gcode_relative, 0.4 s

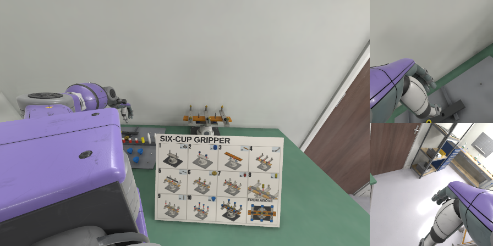R 379 -437 476, 0 0 -100, 98 -18 0, 96, tips 15 -12 123, 21 106 124, 4 106 125, -13 107 122. L 116 840 136, 1 2 -100, -51 -86 -2, 33, tips 15 -23 124, 24 -71 126, 6 -71 126, -10 -40 66. Base. Head 63 32. Camera 126 81 516, 39 76 -52, 89 -45 0

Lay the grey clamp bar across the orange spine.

T2 G91 G1 X0.0 Y0.0 Z0.0 A0.0 B0.0 C0.0 S33.8
M100 (base) -38.6 22.3 0.2
